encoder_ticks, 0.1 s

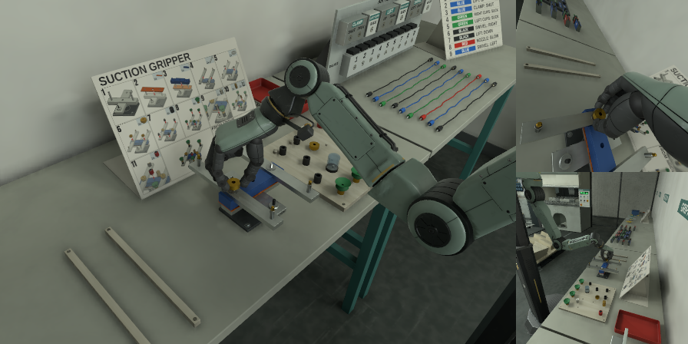R joints 70 20 94 32 -89 -47, 385 -487 110, 5 1 -100, 96 -28 5, 20, tips 19 36 148, 31 75 150, 8 76 149, -13 52 68. Torso joints 749. Base. Camera 611 142 669, -32 -71 -62, -93 36 6
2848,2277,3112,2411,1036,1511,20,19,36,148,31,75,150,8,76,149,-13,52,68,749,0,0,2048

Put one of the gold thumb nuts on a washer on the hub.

2811,2221,3196,2288,1114,1721,6,22,46,146,30,68,148,8,71,147,-13,52,68,749,0,0,2048
